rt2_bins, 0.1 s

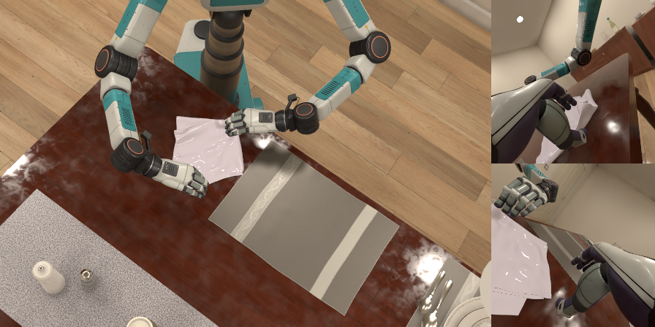R 609 -208 61, 13 35 -93, 32 87 37, 71, tips 15 5 122, 21 90 123, 4 90 123, -13 91 120, -28 91 104. L 433 -45 43, -9 -53 -84, 15 83 -54, 49, tips 15 -14 122, 21 -77 123, 4 -78 123, -13 -78 120, -27 -80 107. Camera 1191 -333 1557, -38 18 -91, 17 98 12

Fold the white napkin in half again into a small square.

0 128 128 128 128 128 128 62 128 128 128 128 128 128 128 128 128 128 128 128 128 128 128 128 129 134 135 127 128 130 128 128 128 128 128 128 128 128 128 128 128 128 128 128 128
